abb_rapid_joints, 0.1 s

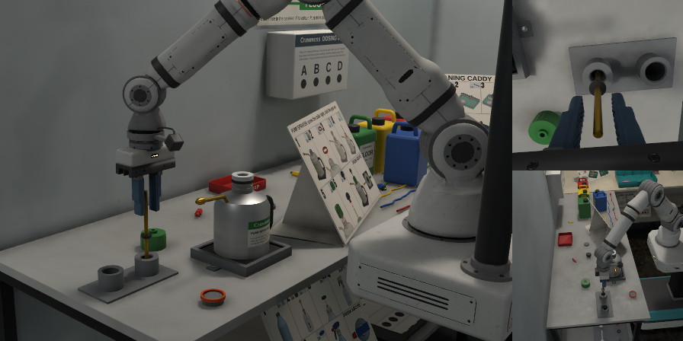R joints -36 38 94 0 49 35, 530 336 906, 0 0 -100, 0 100 0, 28. Torso joints 480. Base. Camera -383 1139 1309, 60 -75 -26, -78 -63 2
MoveAbsJ [-35.5,37.5,93.7,0.2,48.6,35.4], vmax, fine, tool0;
g_MoveTo 27.8;
Set_torso [480.1];
Set_base [0.0,0.0,0.0];

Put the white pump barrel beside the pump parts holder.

MoveAbsJ [-35.5,36.8,93.5,0.2,49.5,35.4], vmax, fine, tool0;
